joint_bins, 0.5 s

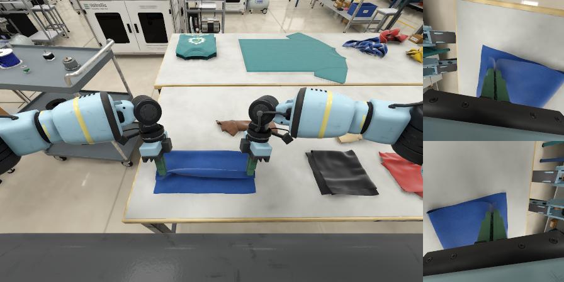R joints 103 30 -102 93 -74 82 144, 419 -127 871, -41 8 -91, -91 -11 40, 2. L joints 98 36 -94 95 101 -88 -33, 418 161 872, -40 -8 -91, 92 -3 -40, 2. Torso joints 453. Base. Head 0 52. Camera 161 0 1361, 62 0 -79, 0 -100 0

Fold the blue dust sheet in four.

126 130 125 133 118 120 133 0 127 129 124 134 118 136 132 0 128 128 128 128 128 128
